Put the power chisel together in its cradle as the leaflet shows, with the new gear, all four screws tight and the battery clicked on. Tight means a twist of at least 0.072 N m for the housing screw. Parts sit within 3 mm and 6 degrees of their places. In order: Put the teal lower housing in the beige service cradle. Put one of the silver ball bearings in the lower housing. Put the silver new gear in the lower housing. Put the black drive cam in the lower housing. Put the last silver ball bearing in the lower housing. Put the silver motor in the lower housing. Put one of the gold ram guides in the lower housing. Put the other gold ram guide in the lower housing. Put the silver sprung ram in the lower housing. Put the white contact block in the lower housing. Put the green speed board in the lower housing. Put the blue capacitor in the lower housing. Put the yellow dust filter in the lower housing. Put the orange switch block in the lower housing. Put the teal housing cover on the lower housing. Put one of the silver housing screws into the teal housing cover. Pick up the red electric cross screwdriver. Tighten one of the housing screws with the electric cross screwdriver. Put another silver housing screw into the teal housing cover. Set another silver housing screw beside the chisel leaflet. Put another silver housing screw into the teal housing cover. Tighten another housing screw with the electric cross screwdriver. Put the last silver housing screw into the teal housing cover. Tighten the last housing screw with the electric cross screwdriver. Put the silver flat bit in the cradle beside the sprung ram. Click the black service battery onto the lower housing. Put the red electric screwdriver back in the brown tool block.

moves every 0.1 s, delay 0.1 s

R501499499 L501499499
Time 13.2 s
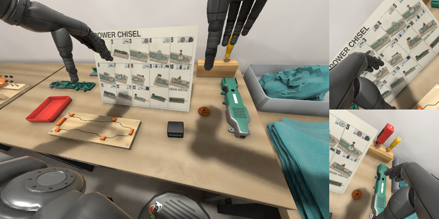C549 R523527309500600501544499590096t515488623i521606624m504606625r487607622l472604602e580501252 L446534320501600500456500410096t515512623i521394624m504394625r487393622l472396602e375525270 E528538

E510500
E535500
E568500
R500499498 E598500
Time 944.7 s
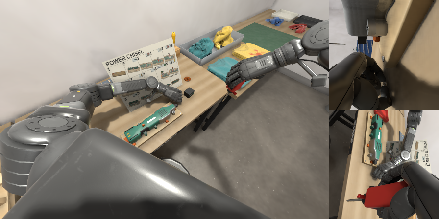C558 R575585335498594534401504483035t505520624i523567625m504573626r487566622l472563609e622551255 L521648367551571549426507567000t517465606i518443608m507456574r490460566l479461559e418590321 E526557

Lt501497500i501505499
L499501499t500500499i500502498
Li500502498m500500497r500500498l500499498
Lt500499499i500503499r500500497
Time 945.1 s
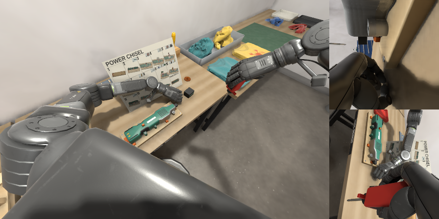C558 R575585335498594534401504483035t506519624i522568625m504572626r487566622l472563609e622551255 L521648367551571549426507567000t517465606i519445608m507456573r490460566l479461559e418590321 E526557

Lm500500497l500500497
Lt501498500m500500497r500500497l500500498
hold
hold
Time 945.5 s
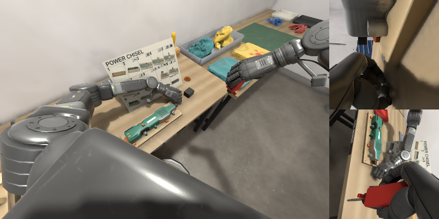C558 R575585335498594534401504483035t506519624i522568625m504572626r487566622l472563609e622551255 L521648366551571549426507567000t517465606i519445608m507456569r491460562l478460556e418590321 E526557

hold
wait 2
L500500500
L500498500
L500496500
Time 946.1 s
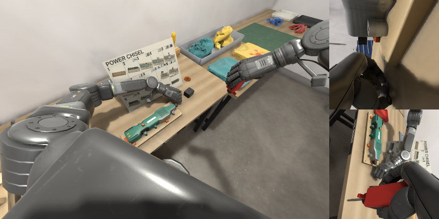C558 R575585335498594534401504483035t506519624i522568625m504572626r487566622l472563609e622551255 L521647367551571549426507567000t517465606i519445608m507456569r491460561l478460556e418590321 E526557

L500493499
L500492498
L499493498
Rt507540487i498479493
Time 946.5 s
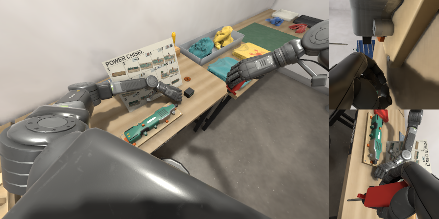C558 R575585335498594534401504483035t506519624i522568625m504572626r487566622l472563609e622551255 L521645366551571549426507567000t517465606i519446609m507456569r491460561l478460556e417589321 E526557

hold
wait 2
L500498499
hold
hold
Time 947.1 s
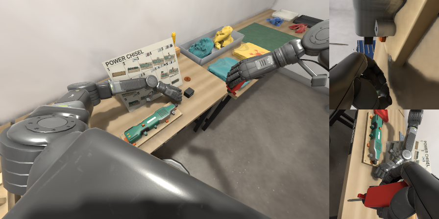C558 R575585335498594534401504483036t506519624i521568626m504572626r487566622l472563609e622551255 L521645366551571549426507567000t517465606i519446609m507456569r491460561l478460556e417588321 E526557

L500499499
hold
hold
hold
Rt506540487i499478492
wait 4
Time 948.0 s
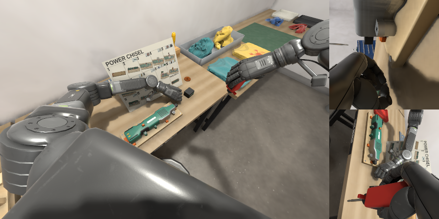C558 R575585335498594534401504483035t505519624i521568625m504572626r487566622l472563609e622551255 L521645366551571549426507567000t517465606i519446609m507456569r491460561l478460556e417588321 E526557

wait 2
L499493498498499501500
L498488498497497502500
L498487497495495504500
L497491495492493505500
L497492495491492505500t500497499i501503498m500500499r499499499l500500499
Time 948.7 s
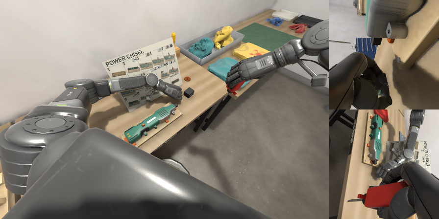C558 R575585335498594534401504483035t505519624i521568625m504572626r487566622l472563609e622551255 L520642366546575547422508562000t517465606i519446609m507456569r491460561l478460556e416583323 E526557

L497494496491491506500
L498494496491491506500
L497494496491492506500
L497493495491492506500e502486507
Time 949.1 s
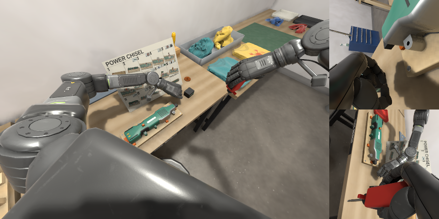C558 R575585335498594534401504483035t505519624i521568625m504572626r487566622l472563609e622551255 L518640364533585542414509551000t517465606i519446608m507456568r490459561l478460555e416578326 E526557

L496493496491491506500
L496493496491491505500
L497493495490492505500
L497493494490492504500
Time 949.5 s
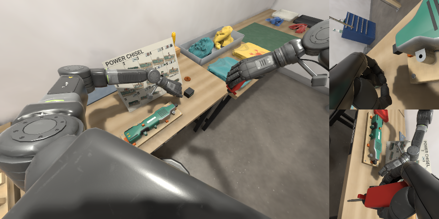C558 R575585335498594534401504483035t505519624i521568625m504572626r487566622l472563609e622551255 L516638362522592533408508539000t517465606i519446608m507456568r490459561l478460555e416573328 E526557

L496494494490492503500
L495495494489492502500
L496495494489492502500
L496495495489491501500
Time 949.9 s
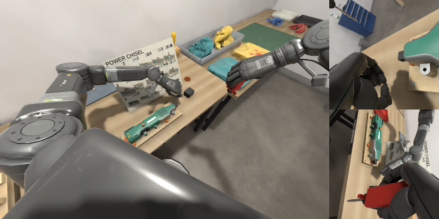C558 R575585335498594534401504483035t505519624i521568625m504572626r487566622l472563609e622551255 L514636359515597520404510526000t517465606i519446608m507456568r490459561l478460555e416572328 E526557

L495495495489491501500
L494496494489492501500
R499498499 L494496494489492501500
R493499501 L494496495489492501500e498495500
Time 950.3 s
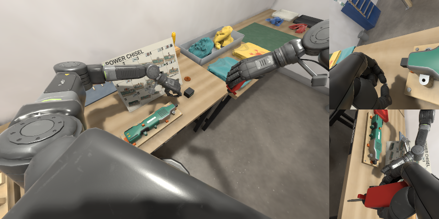C558 R575585335498594534401504483035t505519624i521568625m504572626r487566622l472563609e622551255 L512635357512599505401511511000t517465606i519446608m507456568r490459561l478460555e415571328 E526557

R486501503500500499500 L495496495490492501500
R478502506499500499500 L496496495489492502500
R473502509498500499500 L496497494489492502500
R471501509498500499500 L496496494489492501500
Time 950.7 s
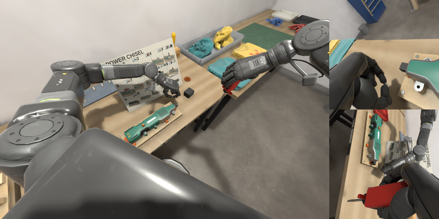C558 R568587337499594533402505483035t505519624i521568625m504572626r487566622l472563609e619551260 L510634355510599492401510499000t517465606i519446608m507456568r490459561l478460555e414570328 E526557

R472502508499500498500 L495496494490491501500
R472503508499500498500 L494496494489491501500
R472503508498500498500 L495496494489492501500
R472502508 L496497495489493500500
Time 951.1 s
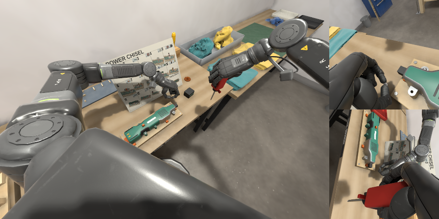C558 R555589342502595530402507483035t505519624i521568625m504572626r487566622l472563609e612551267 L508632352511596476402507484000t517465606i519446608m507456568r490459561l478460555e412569327 E526557

R472502508499500499500 L496496495489492500500
R472502508499500499500 L495496494489492499500
R471502507498500498500 L496496493489492499500
R471502507 L496496493489493499500
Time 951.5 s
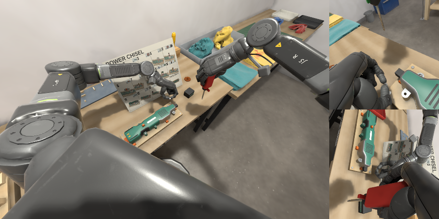C558 R545591345503596528402508483035t505519624i521568625m504572626r487566622l472563609e604550275 L506631349515592464404505473000t517465606i519446608m507456568r490459561l478460555e410570325 E526557

R471502508499500499500 L496496493489493499500
R473503511499500499500 L496497493488492499500
R475504513498500498500 L496497493489492499500
R477506514 L496496494489492499500
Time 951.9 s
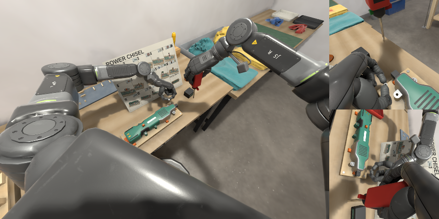C558 R532593350506597525402511483035t505519624i521568625m504572626r487566622l472563609e594549282 L505630346522584450408501461000t517465606i519446608m507456568r490459561l478460555e408570324 E526557

R478507515499500499500 L496496493489493499500
R480508517499500499500 L496500493489493499500
R481508517499500499500 L496504493490493499500
R485506513499500499500 L498507495493495500500
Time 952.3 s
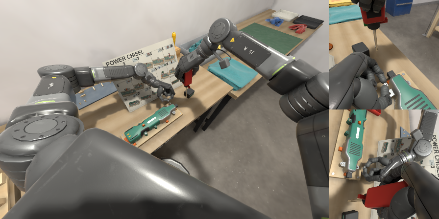C558 R523597358508597522402512482035t505520624i521568625m504572626r487566622l472563609e580550288 L503630343529575440413496452000t517465606i519446608m507456568r490459561l478460555e406571322 E526557

R490503508 L500508497
R496499504 Le502500502
R500498500
hold
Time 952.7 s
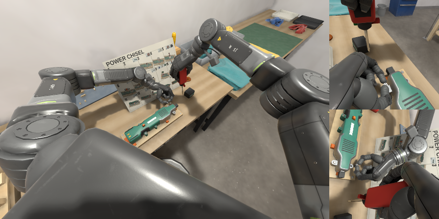C558 R520598360508597521402512482035t505520624i521567625m504572626r487566622l472563609e575550290 L504632343530573439414494450000t517465606i519446608m507456568r490459561l478460555e406571322 E526557

hold
hold
hold
hold
L501499498
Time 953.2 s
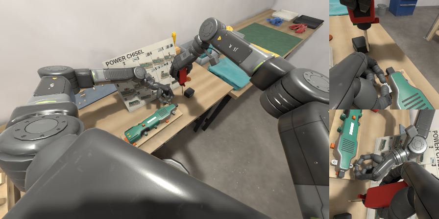C558 R520598360508597522402512482035t505520624i521567625m504572626r487566622l472563609e575550290 L503632343530573439413494450000t517465606i519446608m507456568r490459561l478460555e406571322 E526557

hold
hold
hold
L501500497
L502501496
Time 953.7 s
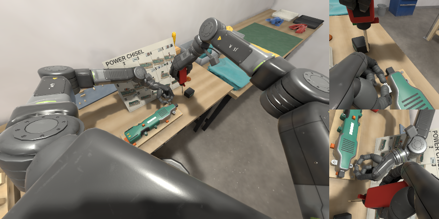C558 R520598360508597522402512482035t505520624i521567625m504572626r487566622l472563609e575550290 L504632343530573439413494450000t517465606i519446608m507456568r490459561l478460555e406571322 E526557

L502502496
L501502496
L501503496
L501502496
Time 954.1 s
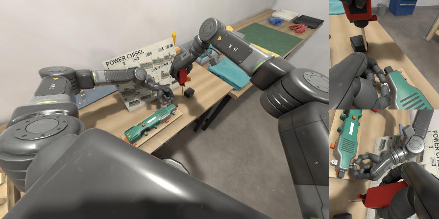C558 R520598360508597522402512482035t505520624i521567625m504572626r487566622l472563609e575550290 L504634341530573439413494450000t517465606i519446608m507456568r490459561l478460555e406572322 E526557

hold
hold
L501499499
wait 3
L500500498
Rt509540487 L500501498
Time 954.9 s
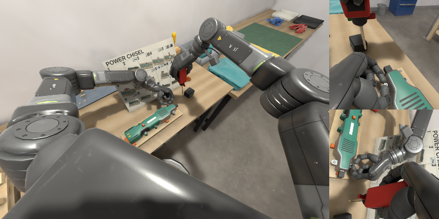C558 R520598360508597522402512482035t505520624i521567625m504572626r487566622l472563609e575550290 L504634341530573439413494450000t517465606i519446608m507456568r490459561l478460555e406572322 E526557

L500501499
L500501499
hold
L501500498
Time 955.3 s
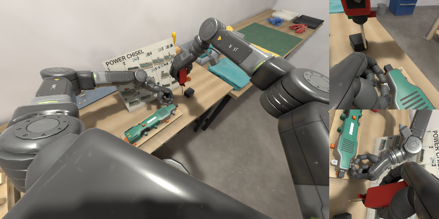C558 R520598360508597522402512482035t505519624i521568625m504572626r487566622l472563609e575550290 L504635341530573439413494450000t517465606i519446608m507456568r490459561l478460555e406573322 E526557

L501500498
L501500498
hold
hold
L500499499
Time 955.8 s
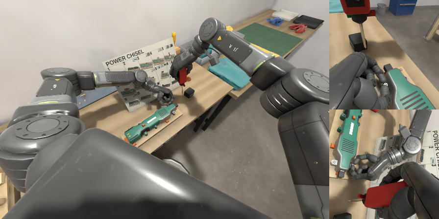C558 R520598360508597522402512482035t505519624i521568625m504572626r487566622l472563609e575550290 L504635341530573439413494450000t517465606i519446608m507456568r490459561l478460555e407573322 E526557

L500500499
hold
L500500498
hold
hold
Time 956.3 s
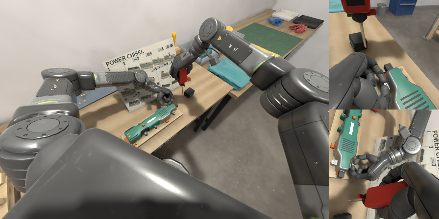C558 R520598360508597522402512482035t505519624i521568625m504572626r487566622l472563609e575550290 L504636341530573439413494450000t517465606i519446608m507456568r490459561l478460555e407573322 E526557

L500499499
hold
hold
Rt507538487i500478492m500483493l500498499
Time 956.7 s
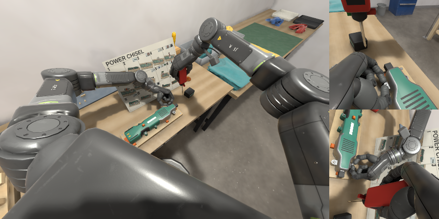C558 R520598360508597522402512482032t506522624i521566625m504571625r487565622l472563609e575550290 L504636341530573439413494450000t517465606i519446608m507456568r490459561l478460555e407573322 E526557

Lt501498499i500502499
Lt500499500i500501500
L502499499t500501500i500499500
Lt500502500i500498500
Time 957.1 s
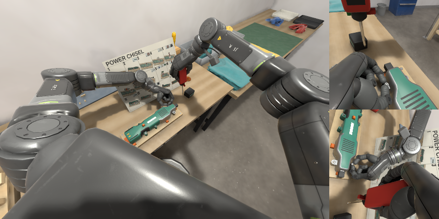C558 R520598360508597522402512482030t505523623i523565625m504571625r488564621l472561608e575550290 L504636341530573439413494450000t517464606i519446608m507456568r490459560l478460555e407573322 E526557

Lt500503500i500497500
Rt509537488i497481493m501482493 Li499495500m500500502r500501502l500500502
Lt500499500m500500504r500501504l500501503
Lt500499500m500500505l500501503
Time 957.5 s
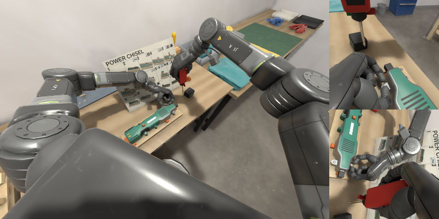C558 R520598360508597522402512482029t504523623i522564625m505571625r488563621l472561608e575550290 L504636341530573439413494450003t517467606i518441608m507456570r490460562l478461557e407573322 E526557

Lt500501500i500497500r500500503l500500503
Lm499500502
hold
Rt510537487
Lt500501500i499500500m500500501
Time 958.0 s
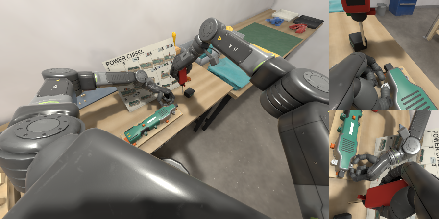C558 R520598360508597522402512482029t504523624i522564625m505571625r488563621l472561608e575550290 L504636341530573439413494450005t517468606i518438608m506457574r490460565l478461559e407573322 E526557

Lr500500501
hold
hold
L495492501
L489485504
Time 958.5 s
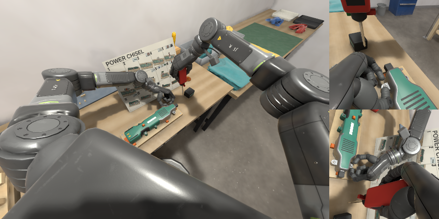C558 R520598360508597522402512482029t505523624i522565625m505571625r488563621l472561608e575550290 L504636341530573439413494450006t517468606i518438608m506457574r490460566l478461560e406573321 E526557

L482481502502500500500
R500497497 L476483497504500501500
L470488491508500503500
L467494486510500504500
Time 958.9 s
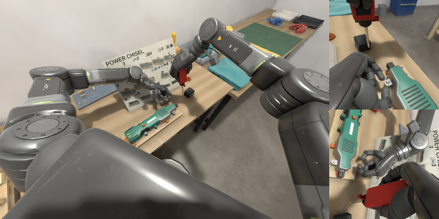C558 R520598360508597522402512482029t505523624i522565625m505571625r488563621l472561608e576550289 L494629341529577444414496450006t517468606i518438608m506457574r490460566l478461560e398567317 E526557

R500492497 L466498483511501504500
R499487496t511537487i498480492r500499500 L466499484511501504500
R495486490500499502500 L466499484511501504500
R491491484500499504500e511495496 L468499484510501504500
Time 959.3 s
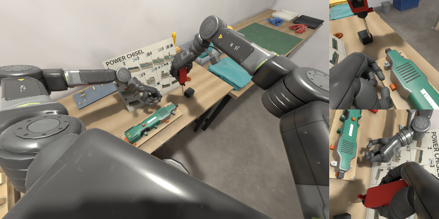C558 R520595359508597522402512482029t506523624i522565625m505571625r488563621l472561608e577549289 L481630336524586455414498450006t517468606i518438608m506457574r490460566l478461560e387559306 E526557

R489495481501499505500 L475499486508500503500
R489497480501499505500e514497496 L484498491506500502500
R488499480500499505500 L492500494
R487497480500499505500
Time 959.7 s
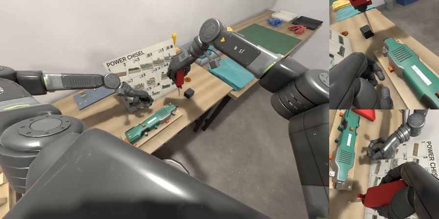C558 R515594352501597523402506481029t507523624i522565625m505570625r488563621l472561608e583548287 L472629332521591464413500450006t517468606i518438608m506457574r490460566l478461560e382554299 E526557

R486493480501499506500
R487496479500499506500
R488496479500499506500 L501499499
R488497481500499505500
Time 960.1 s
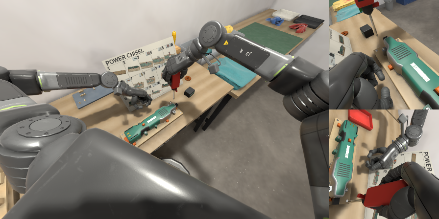C558 R509592344493597523402498479029t507523624i522565625m505570625r488562621l472561608e588549285 L471629332521591464413500450006t517468606i518438608m506457574r490460566l478461560e382554299 E526557

R492500486500499503500t508538486
R495503492500499502500
R499503496
hold
